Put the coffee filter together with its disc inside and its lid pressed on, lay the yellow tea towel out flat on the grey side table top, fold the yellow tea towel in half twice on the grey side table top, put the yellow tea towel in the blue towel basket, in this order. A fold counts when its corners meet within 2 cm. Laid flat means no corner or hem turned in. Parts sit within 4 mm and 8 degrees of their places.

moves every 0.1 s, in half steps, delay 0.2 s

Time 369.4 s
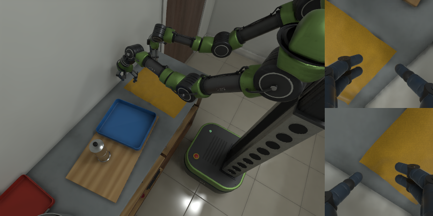C559 R492721484491599494531497405054t500464645i512535647m488535647e585661446 L457720433505600505400505504054t500536646i512465647m488465647e539662375

R501480502509472491500 L500480500494506507500
R501486502507480492500 L500486500495504504500
R503490501505486496500 L500490500497504503500
hold
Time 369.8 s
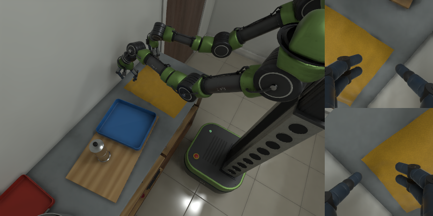C559 R492717484498600499547500412055t500463645i512535647m488535647e585660445 L457717434501600501400501509055t500537646i512464647m488465647e540662375

hold
hold
hold
R502506499e495504502 L504506498e496508502
R502518499e495518502 L504518498e496520502
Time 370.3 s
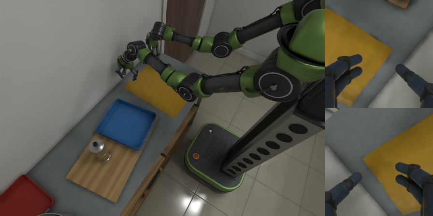C559 R492717484500600500551500414055t500463645i512535647m488535647e585660445 L457716434500600500400500510055t500537646i512464647m488465647e540662376

R502530499e495530502 L504530498e496532502
R502530499e495530502 L502530499e495530504
R502520499
L502506499
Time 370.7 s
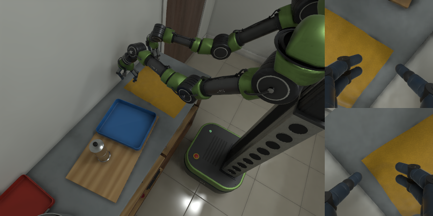C559 R492720484500600500551500414055t500463645i512535647m488535647e585663445 L457720434500600500400500510055t500537646i512464647m488465647e540665376

hold
hold
R502506499500498500500 L504508498500502500500
R503516501500494500500 L506516499500506500500
